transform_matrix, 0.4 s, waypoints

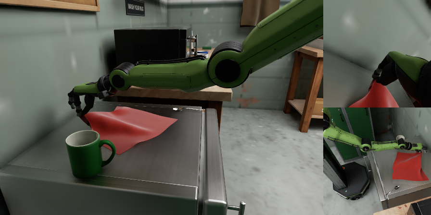R 781 -312 76, 40 -9 -91, 89 -20 41, 8, tips 7 43 122, 21 45 124, 4 87 125, -12 87 121. Camera 389 282 354, 18 -91 -37, -98 -19 -2
matrix: 0.224 0.888 0.402 0.781 0.974 -0.204 -0.093 -0.312 -0.001 0.413 -0.911 0.076; gripper: 0.008; thumb: 0.007 0.043 0.122; index: 0.021 0.045 0.124; middle: 0.004 0.087 0.125; ring: -0.012 0.087 0.121

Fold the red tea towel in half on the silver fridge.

matrix: 0.181 0.893 0.413 0.786 0.984 -0.164 -0.077 -0.282 -0.001 0.420 -0.907 0.059; gripper: 0.000; thumb: 0.016 0.051 0.120; index: 0.020 0.040 0.122; ring: -0.012 0.086 0.121
